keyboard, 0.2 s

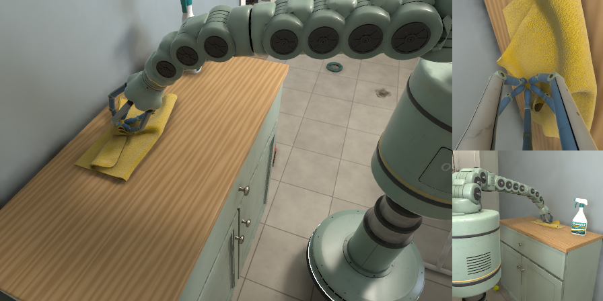R -292 549 620, -61 77 20, -3 24 -97, 13, tips 0 -13 191, 12 -4 192, 7 10 191, -8 10 191, -12 -4 191. Camera 1484, -2 74 68, 100 3 0

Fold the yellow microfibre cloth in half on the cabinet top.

> d2 w6
